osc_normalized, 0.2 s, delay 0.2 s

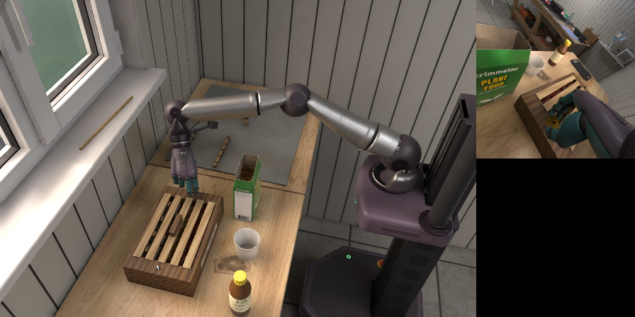R 655 204 118, 0 0 -100, -45 89 0, 19, tips 17 28 124, 23 62 125, 6 63 125, -10 43 56, -22 41 51. Base. Camera 283 984 1052, 20 -70 -69, -96 -27 -1

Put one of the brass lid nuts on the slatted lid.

[0.001, 0.004, -0.008, 0.000, 0.000, 0.000, 0.91, -0.010, -0.002, -0.002, 0.000, 0.000, 0.000, 0.000, 0.000, 0.000, 0.000, 0.000, 0.000, 0.000, 0.000, 0.000, 0.000, 0.000, 0.000]
